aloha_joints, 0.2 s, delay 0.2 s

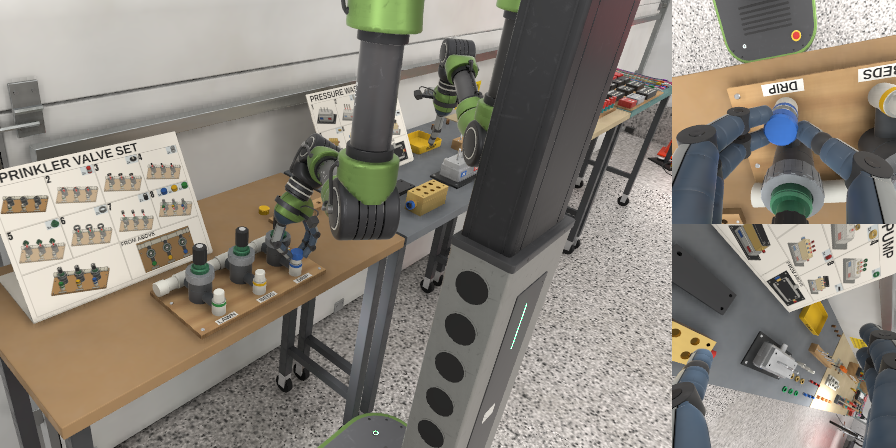R joints 41 -10 125 0 -110 0, 388 -486 261, 53 -46 -71, 53 -47 71, 126, tips 0 -75 146, 12 74 147, -12 74 147. L joints -35 -13 100 -32 -100 -73, 318 104 72, -8 -8 -99, 26 96 -9, 19, tips 0 18 143, 12 -18 146, -12 -18 146. Torso joints 843. Camera -433 893 792, 55 -67 -50, -73 -67 11
[-0.618, -0.234, 1.740, -0.556, -1.753, -1.272, 0.15, 0.000, 0.018, 0.143, 0.012, -0.018, 0.146, -0.012, -0.018, 0.146, 0.711, -0.175, 2.183, 0.003, -1.923, 0.005, 1.00, 0.000, -0.075, 0.146, 0.012, 0.074, 0.147, -0.012, 0.074, 0.147, 0.843]

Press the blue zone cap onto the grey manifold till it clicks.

[-0.617, -0.231, 1.726, -0.555, -1.744, -1.266, 0.03, 0.000, -0.006, 0.132, 0.012, 0.002, 0.137, -0.012, 0.004, 0.137, 0.711, -0.175, 2.183, 0.003, -1.923, 0.005, 1.00, 0.000, -0.075, 0.146, 0.012, 0.074, 0.147, -0.012, 0.074, 0.147, 0.843]
